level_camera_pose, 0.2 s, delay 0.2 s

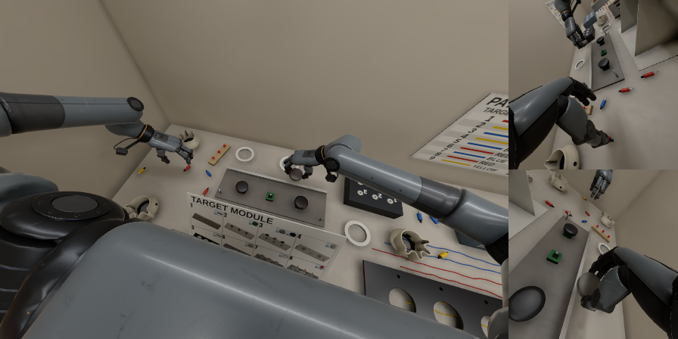R 169 581 356, 0 100 1, -88 0 48, 46, tips 16 15 124, 26 77 125, 6 77 124, -13 42 56. L -308 557 402, 0 100 0, -100 0 -7, 70, tips 17 -4 124, 27 -90 125, 6 -90 125, -13 -40 66. Base. Head 17 57. Camera 690, 0 84 54, 100 0 0
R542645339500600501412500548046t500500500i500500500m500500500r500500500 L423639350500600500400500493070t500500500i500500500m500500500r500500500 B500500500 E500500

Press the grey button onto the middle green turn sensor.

R525644328500600500406500534031t503532492i499483497m500483495r500500501
